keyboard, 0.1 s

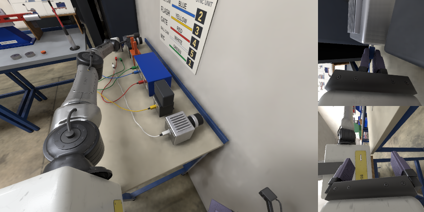R 140 390 -33, -84 19 51, 31 94 16, 94. L -302 419 939, 5 40 91, 16 90 -41, 13. Base. Head 69 52. Camera 1270, 0 78 62, 100 0 0

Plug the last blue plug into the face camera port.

L> d2 x13
